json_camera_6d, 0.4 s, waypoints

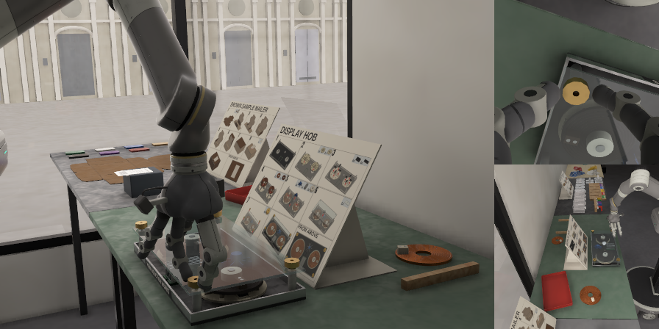R -88 182 952, 3 98 19, -63 -13 77, 32, tips 0 -29 175, 30 124 158, 0 26 178, -30 124 158. Base. Camera 1292, -4 -98 -19
{"arm": {"position": [-0.088, 0.182, 0.952], "rotation": [-0.776, 0.148, -0.614, -0.630, -0.127, 0.766], "gripper": 0.032, "thumb": [0.000, -0.029, 0.175], "index": [0.030, 0.124, 0.158], "middle": [0.000, 0.026, 0.178], "ring": [-0.030, 0.124, 0.158]}, "base": [0.000, 0.000, 0.000]}

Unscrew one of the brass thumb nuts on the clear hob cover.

{"arm": {"position": [-0.087, 0.182, 0.951], "rotation": [-0.772, 0.148, -0.618, -0.634, -0.126, 0.763], "gripper": 0.022, "thumb": [0.000, -0.025, 0.176], "index": [0.030, 0.125, 0.157], "middle": [0.000, 0.021, 0.178], "ring": [-0.030, 0.125, 0.157]}, "base": [0.000, 0.000, 0.000]}
